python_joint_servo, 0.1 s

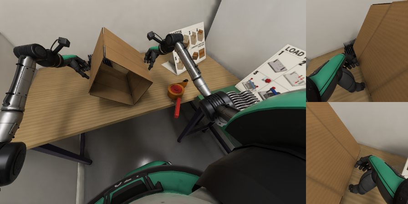R joints 43 27 -13 83 41 -74 25, 637 -233 969, 6 40 -92, 99 -12 1, 58, tips 15 9 124, 24 81 125, 4 84 125, -13 85 122, -27 87 109. L joints 56 16 -27 68 43 -69 22, 673 107 973, -2 -40 -92, -100 8 -1, 58, tips 15 -9 124, 23 -79 125, 4 -84 125, -12 -85 122, -28 -86 109. Torso joints 285. Base. Camera 104 -29 1333, 55 -26 -79, -39 -92 3
right.servo_j([0.749, 0.466, -0.220, 1.456, 0.716, -1.285, 0.428])
right.gripper.move(0.058)
right.move_thumb(0.015, 0.009, 0.124)
right.move_index(0.024, 0.081, 0.125)
right.move_middle(0.004, 0.084, 0.125)
right.move_ring(-0.013, 0.085, 0.122)
right.move_little(-0.027, 0.087, 0.109)
left.servo_j([0.979, 0.285, -0.464, 1.195, 0.748, -1.196, 0.378])
left.gripper.move(0.058)
left.move_thumb(0.015, -0.009, 0.124)
left.move_index(0.023, -0.079, 0.125)
left.move_middle(0.004, -0.084, 0.125)
left.move_ring(-0.012, -0.085, 0.122)
left.move_little(-0.028, -0.086, 0.109)
torso.move(0.285)
base.move(0.000, 0.000, 0.000)

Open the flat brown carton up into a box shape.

right.servo_j([0.780, 0.421, -0.219, 1.439, 0.741, -1.292, 0.455])
right.gripper.move(0.059)
right.move_index(0.027, 0.083, 0.125)
left.servo_j([1.003, 0.231, -0.454, 1.166, 0.784, -1.203, 0.393])
left.gripper.move(0.060)
left.move_index(0.027, -0.085, 0.126)
left.move_middle(0.004, -0.085, 0.125)
